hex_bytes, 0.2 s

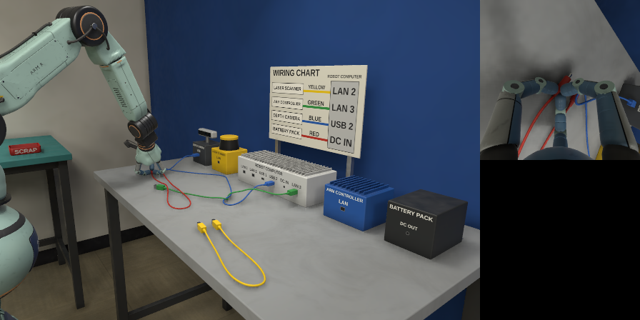R -341 374 1320, -7 81 58, 81 -29 50, 7, tips 0 -12 133, 8 5 130, -11 7 132. Base. Camera 381, 0 24 97, 100 0 0

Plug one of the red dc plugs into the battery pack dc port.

81680D7D9800800800FFF8008277E67DC7EC7EA8277E67DA800800800
